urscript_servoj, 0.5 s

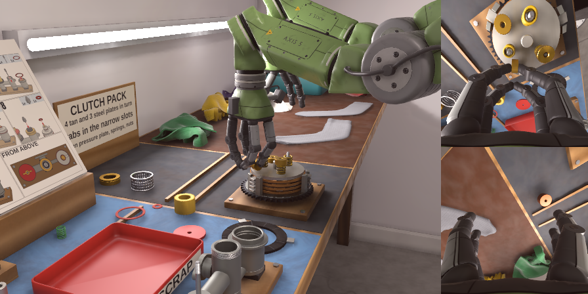R joints 23 -32 81 62 123 144 49, 415 -336 141, 0 0 -100, 63 78 0, 126, tips 18 -74 147, 18 74 146, -18 74 146, -18 -74 147. L joints -33 -19 71 52 47 -131 42, 422 -20 93, 0 0 -100, -79 62 0, 6, tips 18 11 146, 18 -11 146, -18 -7 146, -18 4 146. Torso joints 777. Base. Camera 247 833 391, 25 -92 -29, -96 -26 -1
servoj([0.3930, -0.5504, 1.4114, 1.0781, 2.1463, 2.5153, 0.8614]) # right
rq_move(0) # right
set_thumb([0.018, -0.074, 0.147]) # right
set_index([0.018, 0.074, 0.146]) # right
set_middle([-0.018, 0.074, 0.146]) # right
set_ring([-0.018, -0.074, 0.147]) # right
servoj([-0.5678, -0.3342, 1.2339, 0.9117, 0.8257, -2.2782, 0.7277]) # left
rq_move(243) # left
set_thumb([0.018, 0.011, 0.146]) # left
set_index([0.018, -0.011, 0.146]) # left
set_middle([-0.018, -0.007, 0.146]) # left
set_ring([-0.018, 0.004, 0.146]) # left
set_torso([0.777])
set_base([0.000, 0.000, 0.0000])

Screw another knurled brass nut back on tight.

set_middle([-0.018, 0.073, 0.147]) # right
servoj([-0.5673, -0.3308, 1.2325, 0.9097, 0.8267, -2.2801, 0.7207]) # left
rq_move(237) # left
set_thumb([0.018, 0.012, 0.146]) # left
set_index([0.018, -0.013, 0.146]) # left
set_middle([-0.018, -0.008, 0.146]) # left
set_ring([-0.018, 0.006, 0.146]) # left
